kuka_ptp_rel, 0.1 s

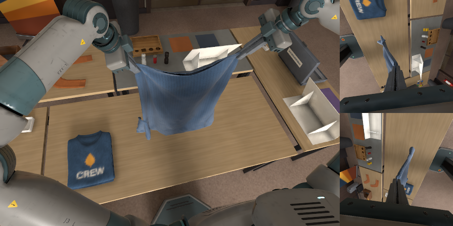R joints 145 40 -122 91 -44 72 -52, 616 -198 777, 25 35 -90, -96 -1 -27, 3. L joints 144 41 -121 91 -46 73 -51, 616 206 776, 25 -36 -90, 96 1 27, 3. Torso joints 936. Base. Camera 158 228 1253, 47 -18 -86, -23 -97 7

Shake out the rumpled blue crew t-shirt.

R: PTP_REL {A1 -0.78, A2 -2.52, A3 0.59, A4 -6.13, A5 1.05, A6 2.93, A7 -2.20}
R: GRIP(0.0)
L: PTP_REL {A1 -0.88, A2 -2.35, A3 0.89, A4 -6.16, A5 0.75, A6 3.07, A7 -2.25}
L: GRIP(3.1)
